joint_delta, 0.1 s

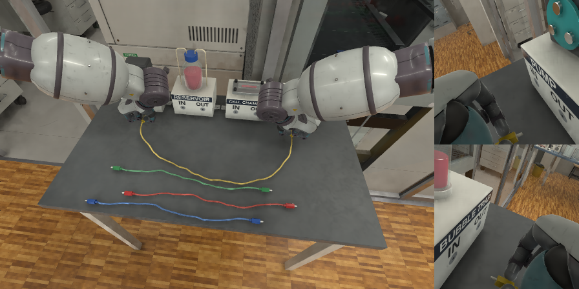R joints 113 30 -127 104 -115 90 -6, 684 -200 33, 23 0 -97, 2 -100 0, 0, tips 25 43 133, 27 70 136, 9 56 79. L joints 114 46 -127 105 -121 86 -20, 682 355 39, 18 -1 -98, -1 -100 1, 0, tips 25 -42 133, 28 -69 136, 9 -55 78. Torso joints 516. Base. Head 7 53. Camera 163 9 631, 60 7 -80, 12 -99 0

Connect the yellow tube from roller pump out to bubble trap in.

R501500500497501499497500t501505498i501495497m500500500 L499497502494506500494500t500496498i501505497m500500500 B500500500
